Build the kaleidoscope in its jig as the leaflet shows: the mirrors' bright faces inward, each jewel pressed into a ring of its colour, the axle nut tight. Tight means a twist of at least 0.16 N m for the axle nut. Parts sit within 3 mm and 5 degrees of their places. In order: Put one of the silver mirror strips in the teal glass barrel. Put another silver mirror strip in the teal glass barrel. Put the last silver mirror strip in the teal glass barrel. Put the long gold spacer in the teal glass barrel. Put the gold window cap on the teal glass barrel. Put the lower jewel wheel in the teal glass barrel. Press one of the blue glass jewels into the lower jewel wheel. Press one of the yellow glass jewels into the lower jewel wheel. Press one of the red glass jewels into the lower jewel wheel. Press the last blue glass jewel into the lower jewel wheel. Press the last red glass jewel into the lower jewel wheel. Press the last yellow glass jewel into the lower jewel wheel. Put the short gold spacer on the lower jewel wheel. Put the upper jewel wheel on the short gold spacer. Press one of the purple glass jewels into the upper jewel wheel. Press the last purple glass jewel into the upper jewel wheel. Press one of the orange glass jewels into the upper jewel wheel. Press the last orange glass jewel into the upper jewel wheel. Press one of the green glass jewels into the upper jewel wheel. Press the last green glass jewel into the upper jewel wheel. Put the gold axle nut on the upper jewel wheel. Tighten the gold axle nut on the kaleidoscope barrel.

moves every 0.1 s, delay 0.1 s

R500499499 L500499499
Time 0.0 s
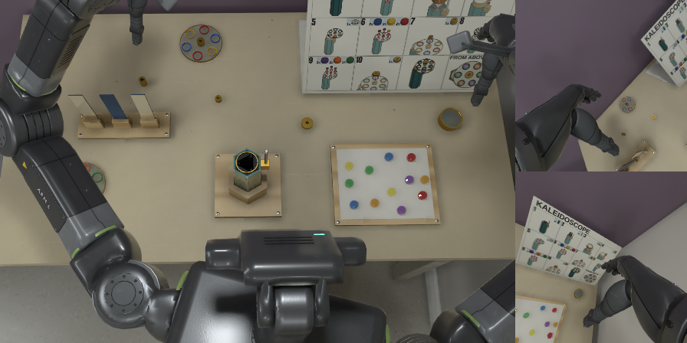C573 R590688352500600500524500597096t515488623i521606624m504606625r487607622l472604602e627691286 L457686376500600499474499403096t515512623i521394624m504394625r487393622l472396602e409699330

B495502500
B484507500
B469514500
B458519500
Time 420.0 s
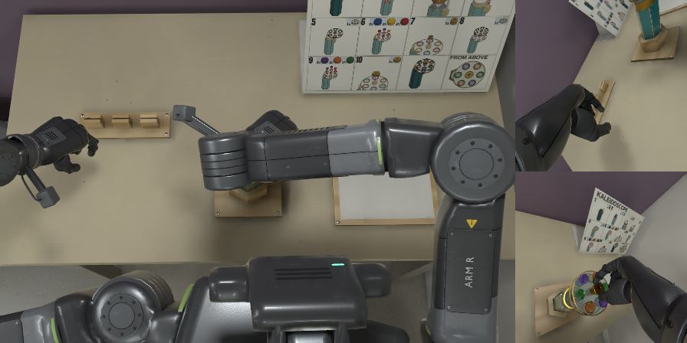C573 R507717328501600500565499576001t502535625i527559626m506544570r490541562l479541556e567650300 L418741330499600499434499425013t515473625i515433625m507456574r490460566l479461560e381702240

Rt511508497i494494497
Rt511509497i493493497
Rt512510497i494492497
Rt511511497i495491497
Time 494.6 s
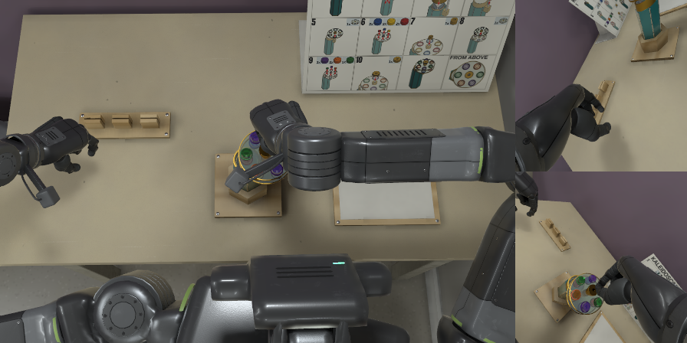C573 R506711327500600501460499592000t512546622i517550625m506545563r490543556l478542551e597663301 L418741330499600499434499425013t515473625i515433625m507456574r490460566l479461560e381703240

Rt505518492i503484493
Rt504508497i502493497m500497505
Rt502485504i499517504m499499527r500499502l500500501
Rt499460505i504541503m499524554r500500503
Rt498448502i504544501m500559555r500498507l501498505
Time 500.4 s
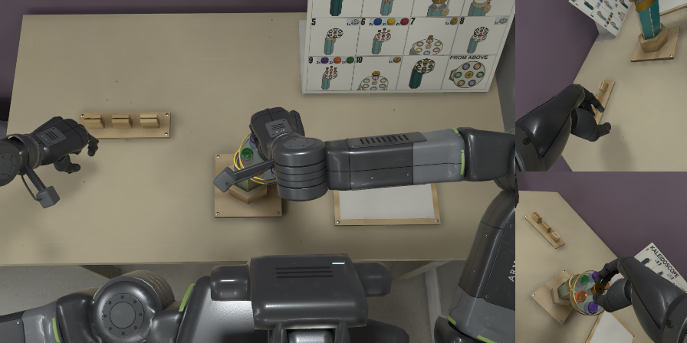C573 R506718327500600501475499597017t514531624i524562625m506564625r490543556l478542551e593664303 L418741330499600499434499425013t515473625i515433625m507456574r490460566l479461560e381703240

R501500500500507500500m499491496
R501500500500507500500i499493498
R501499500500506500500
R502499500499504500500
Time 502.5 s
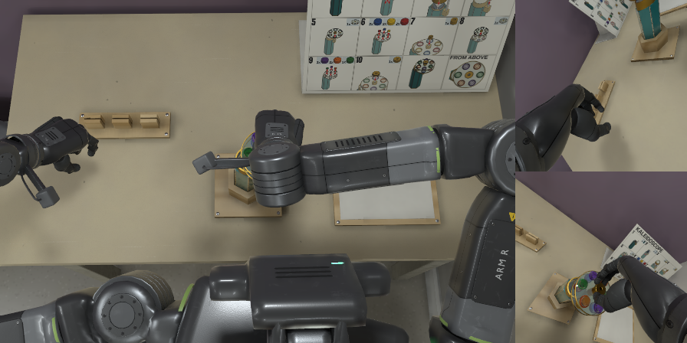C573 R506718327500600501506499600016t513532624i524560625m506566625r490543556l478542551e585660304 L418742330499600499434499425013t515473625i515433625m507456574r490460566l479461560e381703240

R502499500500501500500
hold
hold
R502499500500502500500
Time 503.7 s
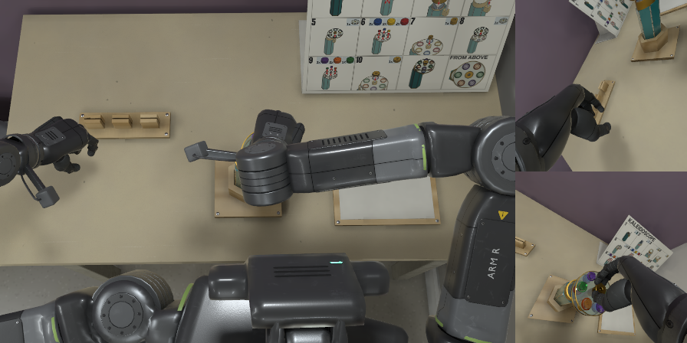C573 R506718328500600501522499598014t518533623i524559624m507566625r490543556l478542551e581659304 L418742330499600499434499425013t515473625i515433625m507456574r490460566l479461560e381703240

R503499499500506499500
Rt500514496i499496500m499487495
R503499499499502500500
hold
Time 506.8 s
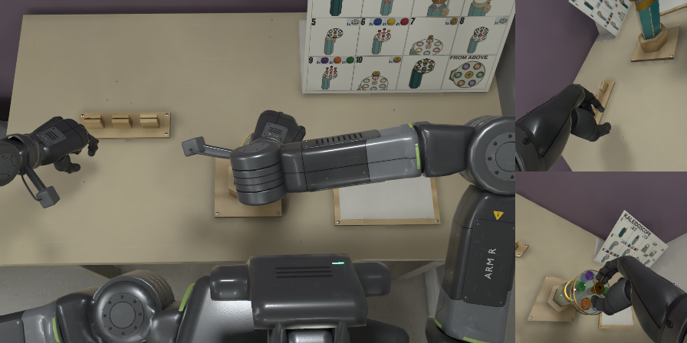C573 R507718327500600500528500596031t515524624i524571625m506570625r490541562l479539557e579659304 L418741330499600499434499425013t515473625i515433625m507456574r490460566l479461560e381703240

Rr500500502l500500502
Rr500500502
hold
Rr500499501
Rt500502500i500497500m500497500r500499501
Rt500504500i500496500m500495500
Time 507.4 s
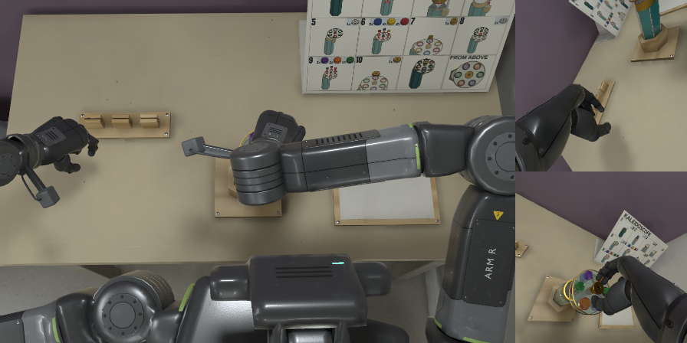C573 R507718327500600500528500596030t515524624i524569625m506569625r490540566l479539559e579659304 L418741330499600499434499425013t515473625i515433625m507456574r490460566l479461560e381703240

Ri500496500
Rt500503500i500496500m500495500
Rt500503500i500496500m500495500
Rt500503500i500495500m500495500
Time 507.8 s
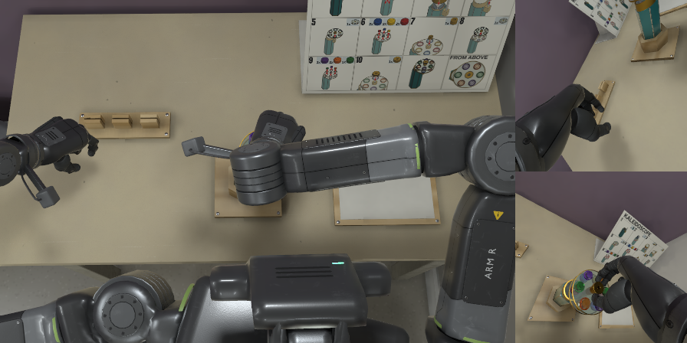C573 R507718327500600500528500596022t515528624i524565625m506564625r490540566l479539559e579659304 L418741330499600499434499425013t515473625i515433625m507456574r490460566l479461560e381703240

Rt500499500i500499500m500499500
R501500500t501513496i499494498m500494497r500500498l500500499
Rt503526490i498488495m500489494r500500497l501500497
Rt504534486i498484494m499485492
R501499500t504532486r500500497
Ri497483494m499486494r500500497l501500498
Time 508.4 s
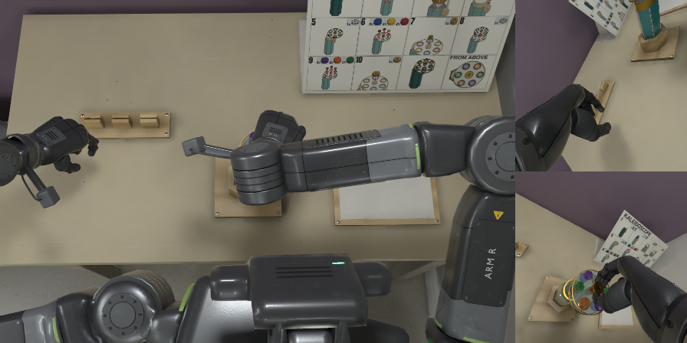C573 R507718327500600500528500596015t515531623i524563625m506560624r490540563l479539557e579659304 L418741330498600499434499425013t515473625i515433625m507456574r490460566l479461560e381703240

Rl500500498
Rr500500497l500500498
Ri497482493l500500498
Rr500501497l500501498
hold
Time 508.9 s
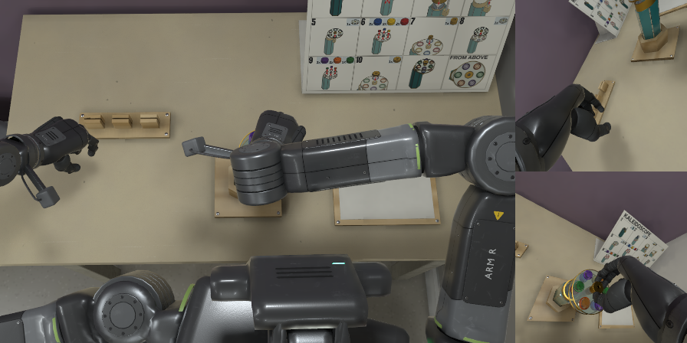C573 R507718328500600500528499596015t515532623i524564625m505560624r490540559l479539554e579659304 L418741330499600499434499425013t515473625i515433625m507456574r490460566l479461560e381703240

hold
Rr500501498l500501498
hold
hold
Ri497481493r499501499l500501499
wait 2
R501499500500503500500
R501499500500505500500
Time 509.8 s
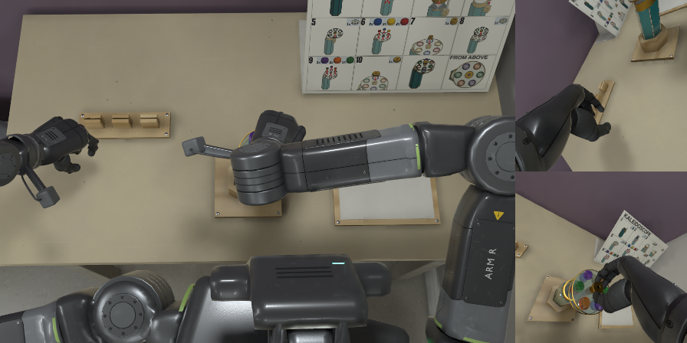C573 R507718328500600500529499596015t515532623i524564625m505559624r490542556l478542551e578659304 L418741330499600499434499425013t515473625i515433625m507456574r490460566l479461560e381703240

R501500500500506500500
R502500500500506500500
R502499500500506500500
R501499500500506500500
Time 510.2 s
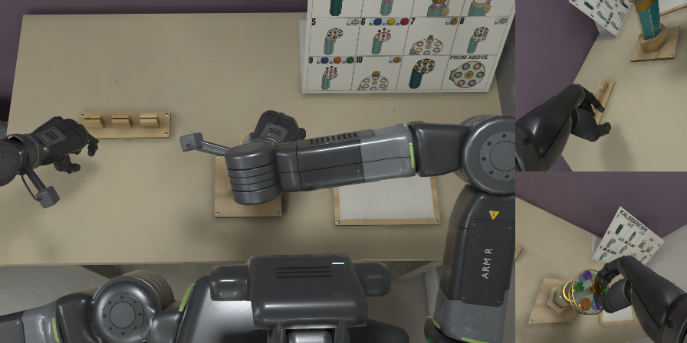C573 R507718328500600501536499593015t514532623i524563625m505560624r490542556l478542551e577658304 L418741330499600499434499425013t515473625i515433625m507456574r490460566l479461560e381703240

R501499501500507500500
R501499501500507500500
R501499500500506500500t508531487r500501500
R501499500500506500500
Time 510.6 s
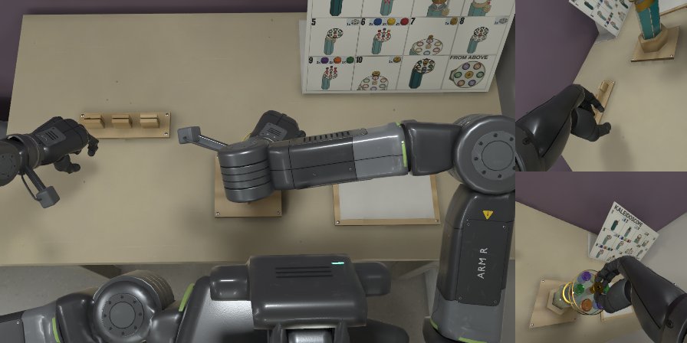C573 R507718328501600501544499590014t512532623i524563625m505560624r490542556l478542551e574658304 L418741330499600499434499425013t515473625i515433625m507456574r490460566l479461560e381703240

R502499500500506500500e493496499
R502499500500506501500e493493497
R501499500499505501500
R501499500499503500500t511531486
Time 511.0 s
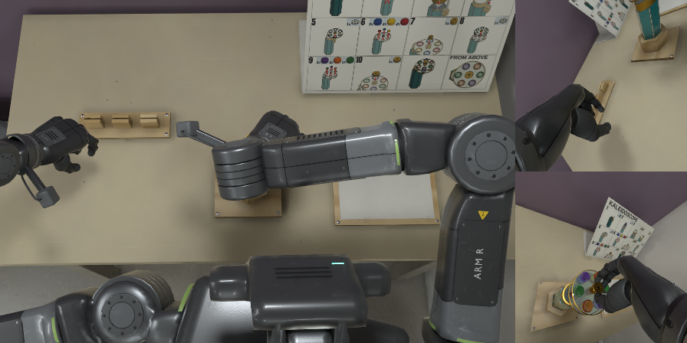C573 R507718328500600501551499586015t511532623i524562625m505560624r490543556l478542550e572656304 L418741330499600499434499425013t515473625i515433625m507456574r490460566l479461560e381703240

R501499500500502500500e495496498
R501499500500502500500
R501499500500503500500
R502499500500503500500e495496498
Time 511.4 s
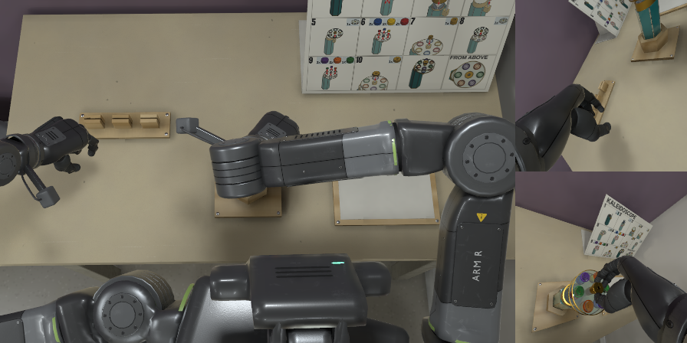C573 R507718327500600500554500584015t511532623i524562625m505560624r490543556l478542550e571655303 L418741330499600499434499425013t515473625i515433625m507456574r490460566l479461560e381703240

R502499500500503500500t512532486m500487494
hold
R501499501500502500500
R501499501500503500500t513532485i496482492
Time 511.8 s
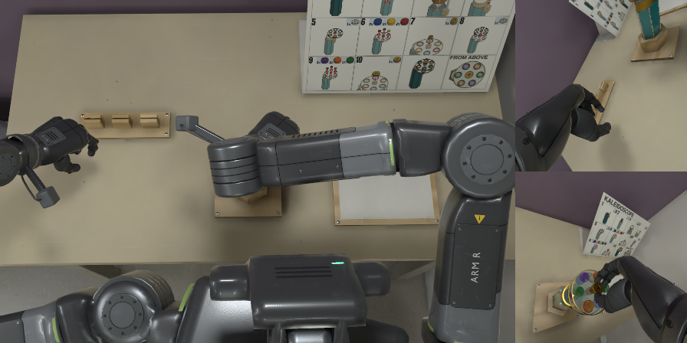C573 R507718327501600500557499582015t511532623i524562625m505560624r490543556l478542550e571654302 L418741330499600499434499425013t515473625i515433625m507456574r490460566l479461560e381703240

hold
R501499501500502501500
R501499500500502501500
R501500500500500500500t514532485
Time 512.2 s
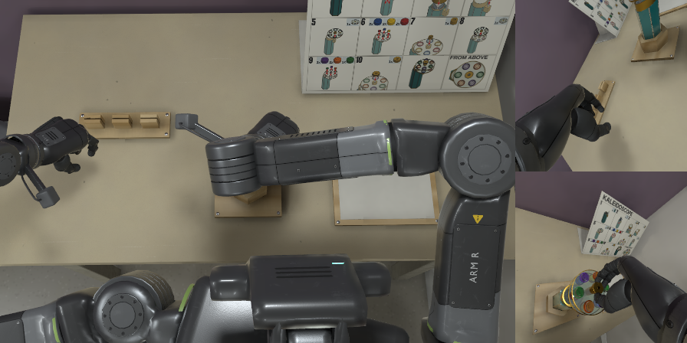C573 R507718327500600500559499581015t512531623i523562625m506560624r490543556l478542550e570654302 L418741330499600499434499425013t515473625i515433625m507456574r490460566l479461560e381703240

hold
hold
hold
hold
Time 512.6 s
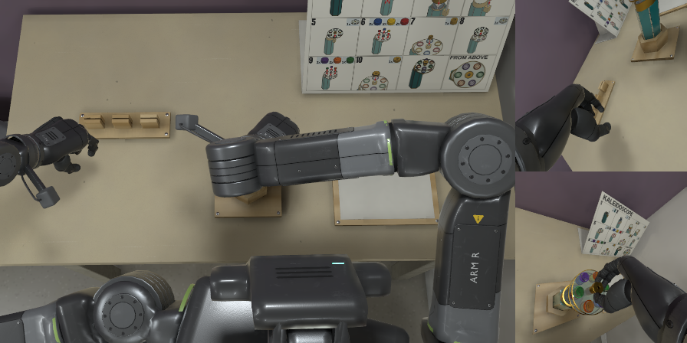C573 R507718327501600501558499581015t514531623i523563625m506560624r490543556l478542550e570654302 L418741330499600499434499425013t515473625i515433625m507456574r490460566l479461560e381703240

hold
R502499501500502500500
R502499501500503500500
R502499500500504500500
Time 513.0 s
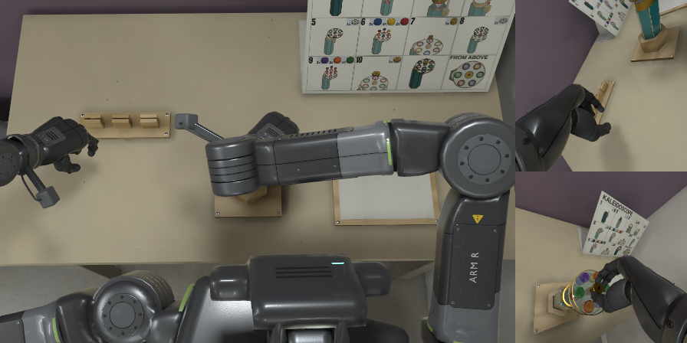C573 R507718327501600500559499581016t518531624i523563625m505560625r490543556l478542550e570654302 L418741330499600499434499425013t515473625i515433625m507456574r490460566l479461560e381703240

R502499500500504500500t506532485i497482493
R501500500500503500500
hold
hold
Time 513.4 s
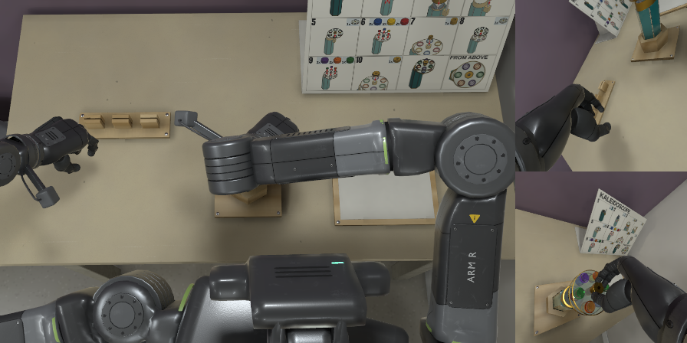C573 R507718327501600501562499579016t517531624i522563625m505560625r490543556l478542550e569654302 L418741330499600499434499425013t515473625i515433625m507456574r490460566l479461560e381703240

hold
hold
Rt505532485m500487494
hold
hold
R502499500
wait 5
Rt504532486i499482494
hold
hold
hold
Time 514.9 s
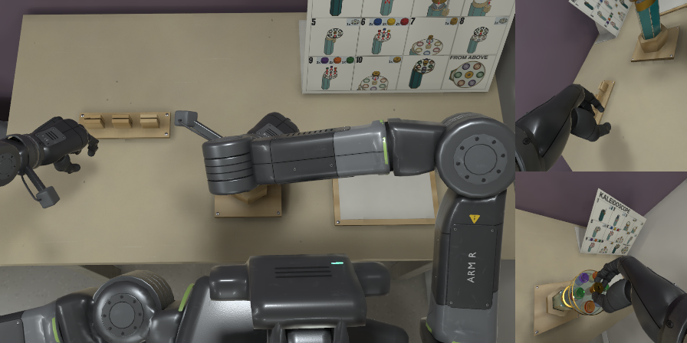C573 R507718327501600501562499578015t517531624i525562625m506561625r490543556l478542550e569654302 L418741330499600499434499425013t515473625i515433625m507456574r490460566l479461560e381703240

R501500501500502500500
R501500501500504500500
R501500501500505500500
R501500501500505500500
R502500500500504500500
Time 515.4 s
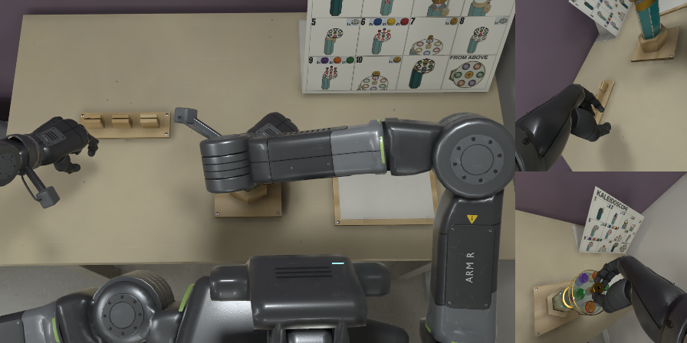C573 R507718327501600501565499576015t516531624i525562625m506561625r490543556l478542550e568654302 L418741330499600499434499425013t515473625i515433625m507456574r490460566l479461560e381703240

R502500500500504501500
R502500501500504501500
R502500501499504500500
R501500501500503500500
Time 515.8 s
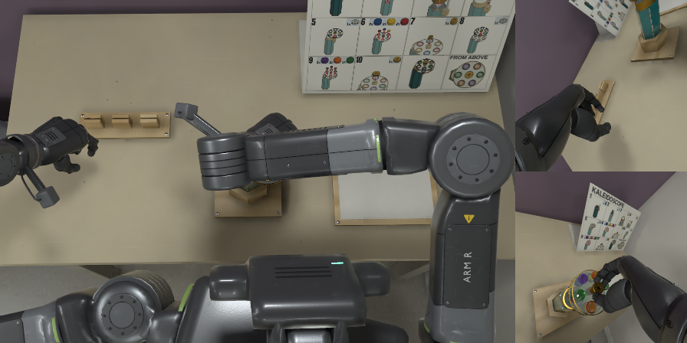C573 R507718327500600501570499571015t515531624i525561625m506561625r490543556l478542550e567654302 L418741330499600499434499425013t515473625i515433625m507456574r490460566l479461560e381703240

R501500500500502500500
hold
hold
R502500500500502500500
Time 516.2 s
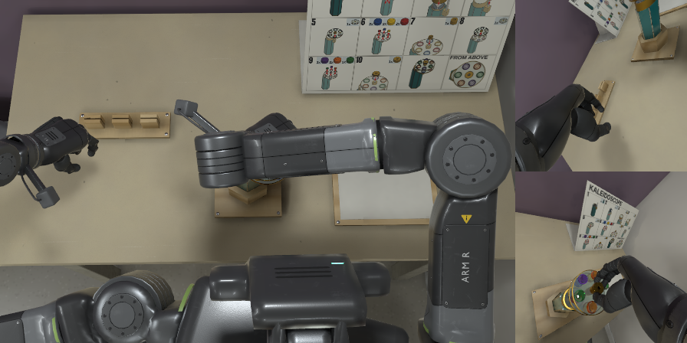C573 R507718327501600500572499570015t514531624i525561625m506561625r490543556l478542550e566654302 L418741330499600499434499425013t515473625i515433625m507456574r490460566l479461560e381703240

R502500500500503500500t507532486i495483493
R501499501500504500500
R501499501500504500500
hold
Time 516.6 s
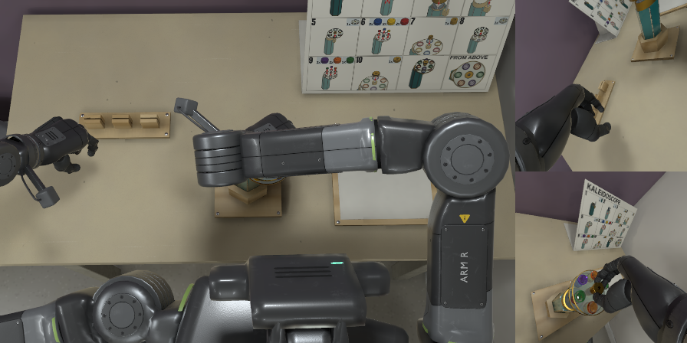C573 R507718328501600501574499567016t513531624i523562625m506562625r490543556l478542550e565654302 L418742330499600499434499425013t515473625i515433625m507456574r490460566l479461560e381703240

hold
R502499500500503501500t510532486
R502499500500505501500
R502500500499505500500
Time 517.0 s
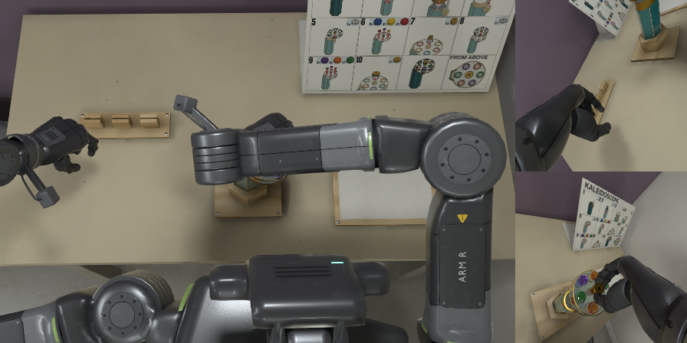C573 R507718328501600501576499565016t513531624i523562625m506562625r490543556l478542550e565654302 L418741330499600499434499425013t515473625i515433625m507456574r490460566l479461560e381703240

R502500499499504500500
R502499499500503500500
Rt511533486
Rt509533485i498481492m500490495
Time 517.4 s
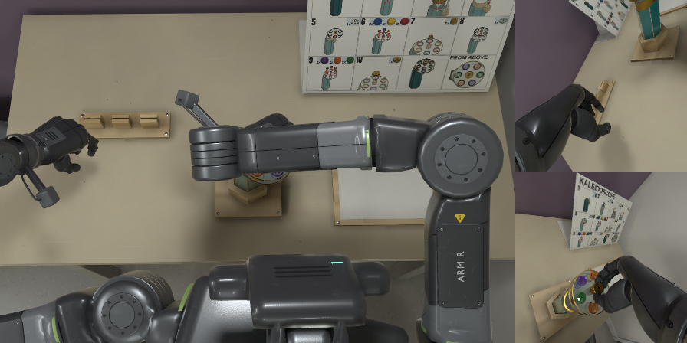C573 R508718327501600500579499561015t515531624i522563625m506559624r490543556l478542550e564655302 L418741330499600499434499425013t515473625i515433625m507456574r490460566l479461560e381703240

hold
hold
hold
R500500501500502500500
R501500501500504500500
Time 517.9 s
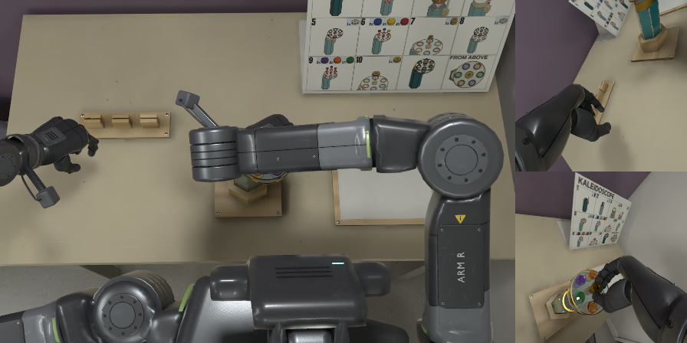C573 R508718327501600500579499561015t515531624i523563625m506559624r490543556l478542550e563655302 L418741330499600499434499425013t515473625i515433625m507456574r490460566l479461560e381703240

R501500501500505500500
R501500501500504500500
hold
hold
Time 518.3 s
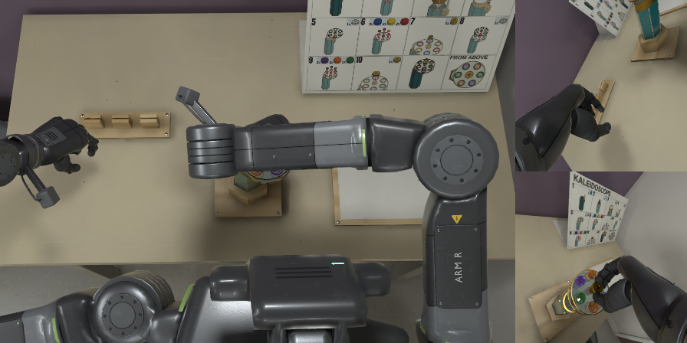C573 R508718327501600500582499557015t515531624i523563625m506559624r490543556l478542550e563655302 L418741330499600499434499425013t515473625i515433625m507456574r490460566l479461560e381703240

R501499501500503501500
R501499501500504501500
R501500501500505500500
R501500501500505500500
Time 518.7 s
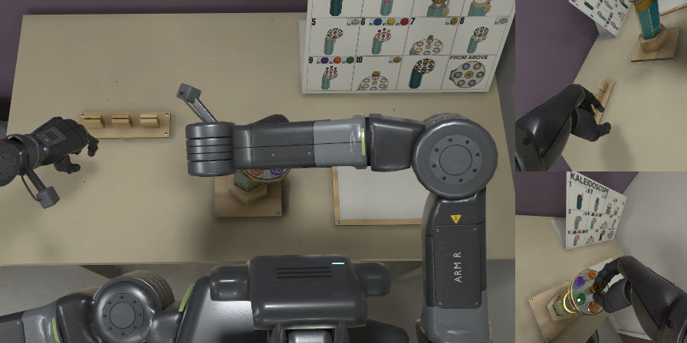C573 R508718327500600500584499554015t514531624i523563625m506559624r490543556l478542550e562655303 L418741330499600499434499425013t515473625i515433625m507456574r490460566l479461560e381703240

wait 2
Rt508525491i498485495m499492497
Rt503509498i499495499m500497499
R501499500t500499500i500501500m500501500
Rt500499500i499501500
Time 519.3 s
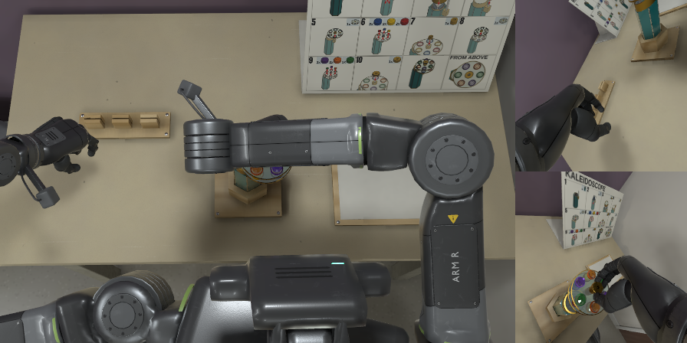C573 R508718327501600501586499551015t513531624i524563625m506560624r490543556l478542550e561655303 L418741330499600499434499425013t515473625i515433625m507456574r490460566l479461560e381703240

Rt501499500i500502500m500502500
Rt501499500i500502500m500502500
Rt501495500i500506500m500507500r500499501l500499501
Rt502491500i500509500m500511500r500499502l501497503
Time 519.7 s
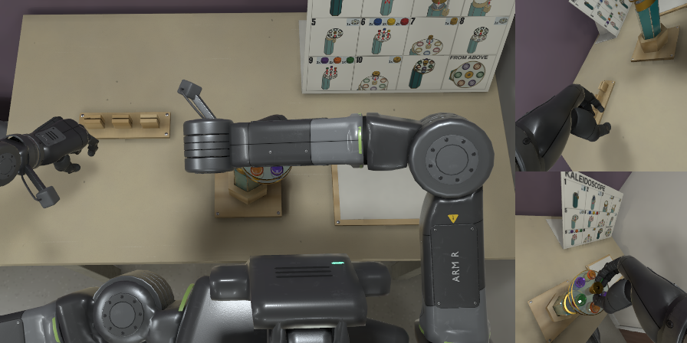C573 R508718327501600500586499550021t513528624i524566625m506563625r490543556l478542550e561655303 L418741330499600499434499425013t515473625i515433625m507456574r490460566l479461560e381703240

Rt502491500i500506500r500498506l500499504
Rt502496500i500502500m500505500r500499504l500499503
Rl500500506
Rt500501500r500498503
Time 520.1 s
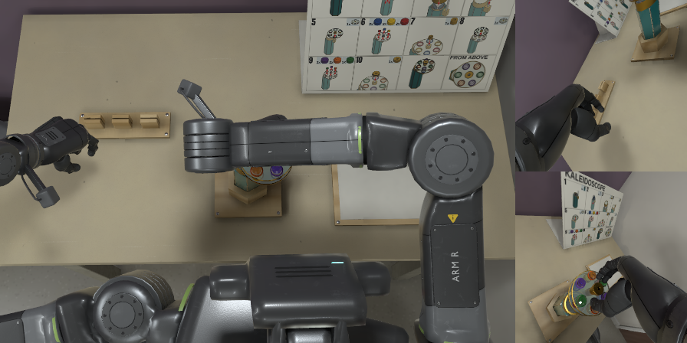C573 R507718327500600500586499550038t515520624i524573625m506573625r490541561l478540555e561655303 L418741330499600499434499425013t515473625i515433625m507456574r490460566l479461560e381703240

R502498500m500500501r500498503
R502495500r500499503
R501491500
R501490500r500501501
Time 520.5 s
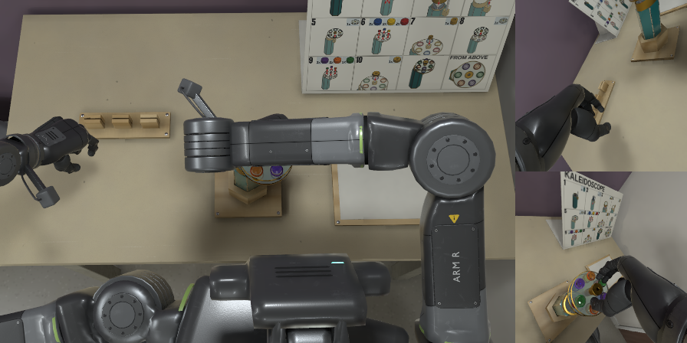C573 R508717327500600500586499550037t515521624i524572625m506573626r490539564l478540559e562655302 L418741330499600499434499425013t515473625i515433625m507456574r490460566l479461560e381703240

R501489500r500501501
R501490500r500501501l501499501e497492495
R501490500r500500501
R502494500r500500501
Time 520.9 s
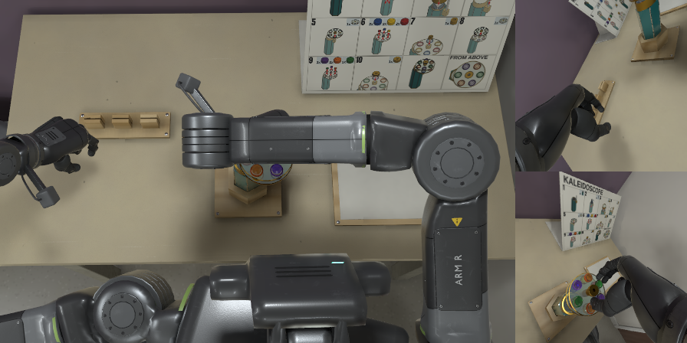C573 R507713327500600501586499550037t515521624i524572625m506573626r490540565l479539560e562652301 L418742330498600499434498425013t515473625i515433625m507456574r490460566l479461560e381703240

R502497500
hold
hold
R505497501500496500500t500494501i500506500m500506500
R509495502500492500500t500489501i500512500m500512500
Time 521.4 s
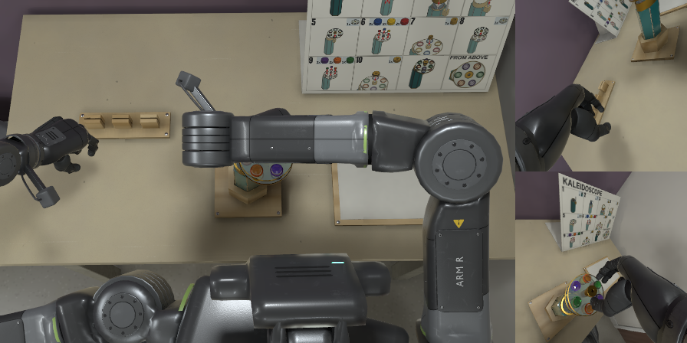C573 R508712327501600500586499551037t515521624i524572625m506573626r490540566l479539560e563651300 L418741330499600499434499425013t515473625i515433625m507456574r490460566l479461560e381703240

R515492504499488500500t500484500i500517500m500516500
R519490506499485500500t500482500i500518500m500517500
R522490507500483500500t500482500i500518500m500518500e529493494
R524492507500483500500t500482499i500516499m500517500
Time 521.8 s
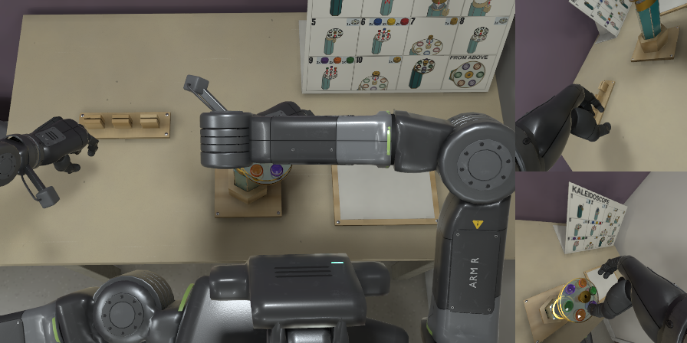C573 R513709329501600500577500564069t515505625i524589626m506589626r490540566l479539560e570650300 L418741330499600499434499425013t515473625i515433625m507456574r490460566l479461560e381703240

R525495507500484500500m500512499e532493490
R526498507500483500500e533491487
R527499507500483500500
R528499507500483500500
